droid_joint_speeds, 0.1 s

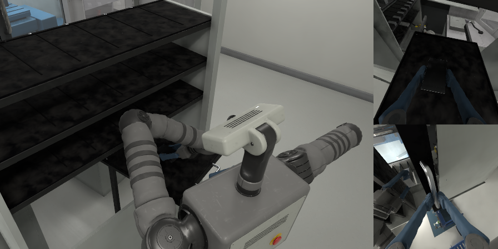R joints 49 89 -105 139 72 23 62, 336 -184 912, 58 76 -29, -31 -12 -94, 11. L joints 110 -10 -117 103 -149 110 102, 516 -62 984, 70 28 -65, 38 -93 1, 51. Camera -303 462 1925, 62 -47 -62, -56 -83 6

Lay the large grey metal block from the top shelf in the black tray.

[0.00, 0.00, 0.00, 0.00, 0.00, 0.00, 0.00, 1.00, -0.30, -0.07, -0.20, -0.20, -0.17, -0.14, 0.12, 0.66]
